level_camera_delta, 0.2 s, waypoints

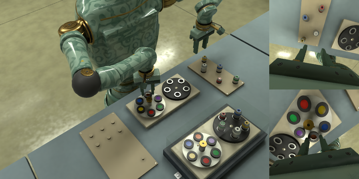R -12 854 751, 0 100 0, -100 0 -8, 34. L 248 779 944, 0 100 0, -81 0 -59, 47. Camera 1764, -6 74 67, 100 8 0

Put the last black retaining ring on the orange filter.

R500501500500500500496 L500500500
